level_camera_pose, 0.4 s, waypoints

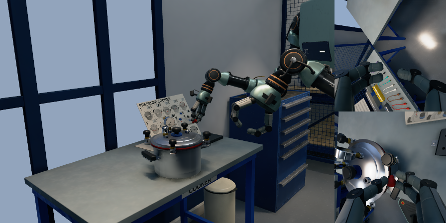R 121 341 1439, -43 88 -18, 48 40 78, 13, tips 0 -12 144, 12 19 146, -12 16 147. L 213 239 846, -58 81 4, 81 58 -5, 25, tips 0 22 130, 12 -20 131, -12 -20 130. Base. Camera 556, -1 20 98, 100 4 0
R530585610457588482548540578013t500500500i500500500m500500500 L553560461442581504581558495025t500500500i500500500m500500500 B500500500

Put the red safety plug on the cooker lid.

R526583602480592467575536555000t500504499i500499500m500493498 Lt500501500
